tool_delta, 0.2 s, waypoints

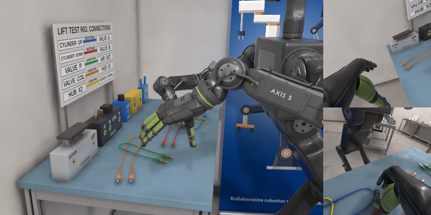R 128 459 1261, 39 91 16, 38 0 -93, 4, tips 17 33 106, 18 61 108, 7 44 75, -10 40 66, -21 39 59. L 17 283 669, -13 97 21, 99 14 0, 96, tips 15 12 123, 21 -106 124, 4 -106 125, -13 -107 122, -28 -104 102. Base. Camera 487, 0 29 96, 100 0 0

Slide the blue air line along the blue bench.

R503503514499500502501t500500500i500500500m499500500r500500500l500500500 L500500500 B500500500
